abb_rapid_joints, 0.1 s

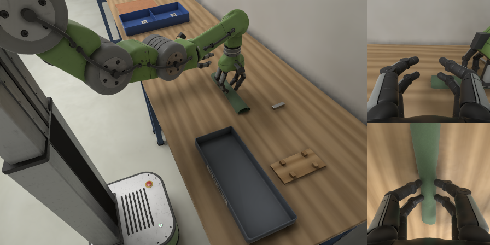R joints -26 32 24 35 143 111 -9, 581 43 901, 0 -1 -100, -100 2 0, 22, tips 19 -20 147, 18 18 147, -18 19 147, -18 -19 147. L joints -1 -57 70 63 164 2 -75, 547 190 970, 97 -2 -26, -2 -100 0, 40, tips 18 28 147, 18 -28 147, -18 -28 147, -18 28 146. Torso joints 803. Base. Camera 203 -609 1498, 18 66 -73, 94 -34 -8
T_ROB_R: MoveAbsJ [-25.8,31.7,24.5,35.3,143.4,111.3,-9.2], vmax, fine, tool0;
T_ROB_R: g_MoveTo 22.2;
T_ROB_R: Set_thumb [18.6,-20.0,146.7];
T_ROB_R: Set_index [18.4,18.2,147.2];
T_ROB_R: Set_middle [-18.4,18.9,147.0];
T_ROB_R: Set_ring [-18.4,-18.7,146.8];
T_ROB_L: MoveAbsJ [-1.3,-56.6,70.1,63.1,164.3,1.7,-75.3], vmax, fine, tool0;
T_ROB_L: g_MoveTo 40.2;
T_ROB_L: Set_thumb [18.4,28.2,147.0];
T_ROB_L: Set_index [18.4,-28.0,146.6];
T_ROB_L: Set_middle [-18.4,-27.5,146.8];
T_ROB_L: Set_ring [-18.4,27.5,146.1];
Set_torso [802.8];
Set_base [0.0,0.0,0.0];

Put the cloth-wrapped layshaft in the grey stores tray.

T_ROB_R: MoveAbsJ [-25.6,30.3,26.7,36.0,142.2,113.8,-10.7], vmax, fine, tool0;
T_ROB_R: g_MoveTo 21.2;
T_ROB_R: Set_thumb [18.5,-19.7,146.6];
T_ROB_R: Set_index [18.4,17.5,147.0];
T_ROB_R: Set_middle [-18.4,18.3,146.9];
T_ROB_R: Set_ring [-18.4,-18.1,146.6];
T_ROB_L: MoveAbsJ [-1.3,-56.5,70.1,63.1,164.3,1.7,-75.3], vmax, fine, tool0;
T_ROB_L: g_MoveTo 40.3;
T_ROB_L: Set_thumb [18.4,28.3,146.9];
T_ROB_L: Set_index [18.4,-28.1,146.6];
T_ROB_L: Set_middle [-18.4,-27.5,147.1];
T_ROB_L: Set_ring [-18.4,27.6,146.1];
Set_base [-0.1,-0.1,0.0];
